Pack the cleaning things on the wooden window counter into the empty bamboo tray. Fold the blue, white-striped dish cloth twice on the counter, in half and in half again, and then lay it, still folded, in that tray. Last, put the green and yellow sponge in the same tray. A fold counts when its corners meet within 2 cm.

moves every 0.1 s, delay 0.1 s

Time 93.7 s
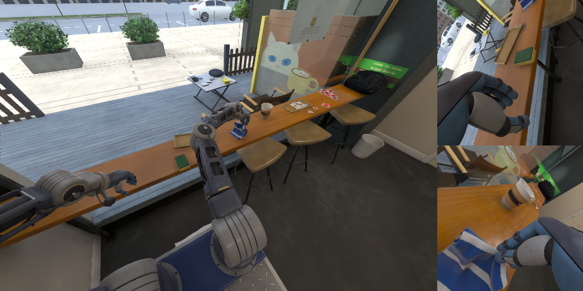C546 R549655456514598511577482561000t513534606i519543606m503540606r489538602e488605362 L418631320500600500477500403028t512481604i518440605m503441605r490440602e391559220 E472546

R502470503510500487500
R502474503509500489500
R502484501506500494500
R500494500502500498500
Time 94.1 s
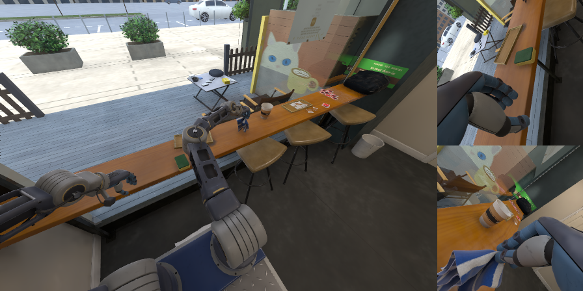C546 R550643458531592525572460557000t513534606i519543606m503540606r489538602e479606358 L419631320500600500477500403028t512481604i518440605m503441605r490440602e391559220 E472546

hold
hold
hold
hold
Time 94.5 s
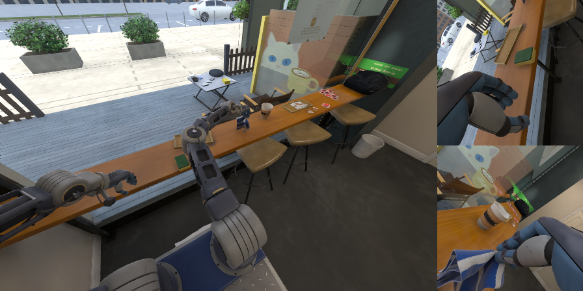C546 R550643459532591525572460557000t513534606i519543606m503540606r489538602e479606358 L419631320500600500477500403028t512481604i518440605m503441605r490440602e391559220 E472546

hold
R502500498
hold
R501499499
